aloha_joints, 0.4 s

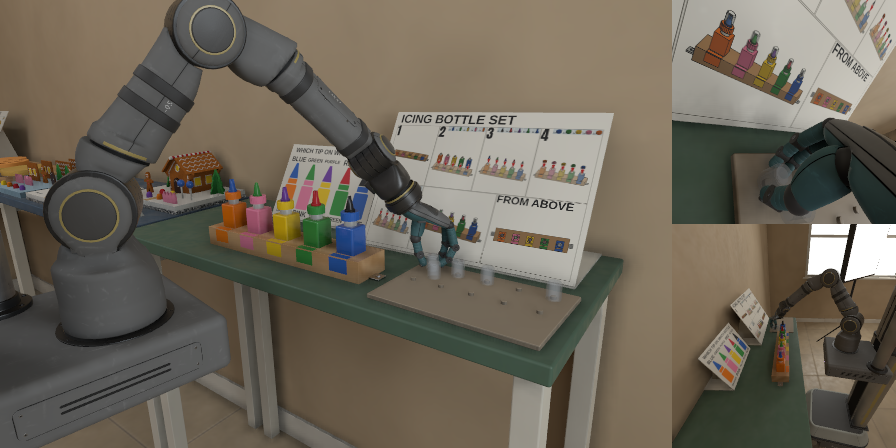R joints 24 30 11 104 -59 22 73, 545 -156 26, 0 0 -100, 79 -61 0, 17, tips 13 24 105, 20 54 106, 5 54 105. Torso joints 509. Base. Camera -97 -661 329, 62 74 -28, 76 -65 -4
[0.420, 0.517, 0.199, 1.815, -1.034, 0.377, 1.278, 0.22, 0.013, 0.024, 0.105, 0.020, 0.054, 0.106, 0.005, 0.054, 0.105, 0.509, 0.000, 0.000, 0.000]

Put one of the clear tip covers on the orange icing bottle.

[0.423, 0.512, 0.204, 1.816, -1.028, 0.381, 1.272, 0.00, 0.014, 0.037, 0.101, 0.019, 0.046, 0.104, 0.005, 0.047, 0.103, 0.509, 0.000, 0.000, 0.000]
